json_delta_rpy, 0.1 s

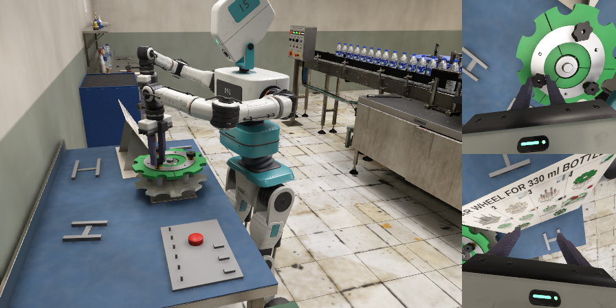R 360 -380 258, 0 0 -100, -64 -77 0, 98. L 483 52 171, 0 0 -100, -90 -45 0, 35. Base. Camera 897 1263 699, -48 -79 -37, -86 52 1

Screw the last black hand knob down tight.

{"left": {"rotation": {"roll": 0.0, "pitch": 0.0, "yaw": -12.7}, "grip": 0.20}}
